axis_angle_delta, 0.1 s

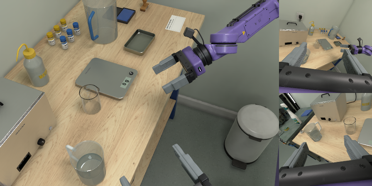R 517 -87 235, 68 61 -41, 58 -78 -21, 94. L 417 269 408, 73 -65 -23, -61 -76 21, 94. Camera 365 457 851, 24 -58 -77, -92 -39 0

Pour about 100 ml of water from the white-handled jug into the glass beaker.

right position: 1.3 6.1 -3.5; rotation: -0.75 -0.60 -0.26 3.8
left position: 0.0 0.0 0.0; rotation: -0.30 -0.37 -0.88 0.1
